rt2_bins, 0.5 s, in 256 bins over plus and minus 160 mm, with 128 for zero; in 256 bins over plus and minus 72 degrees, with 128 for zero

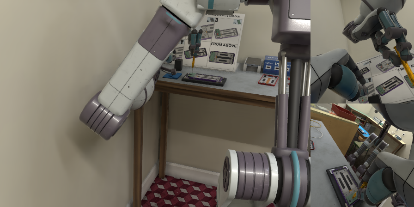R 635 251 936, -7 -9 -99, -90 -41 10, 0, tips 22 46 153, 25 67 155, 9 56 78. L 706 349 906, 88 -31 -36, -41 -10 -91, 0, tips 22 -45 154, 25 -71 155, 9 -55 93. Base. Camera -817 214 1254, 92 13 -37, 15 -99 3

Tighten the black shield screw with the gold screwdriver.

0 128 128 128 128 128 106 254 128 128 128 128 128 128 128 128 128 128 128 128 128 128 128 254 128 128 128 128 128 128 128 128 128 128 128 128
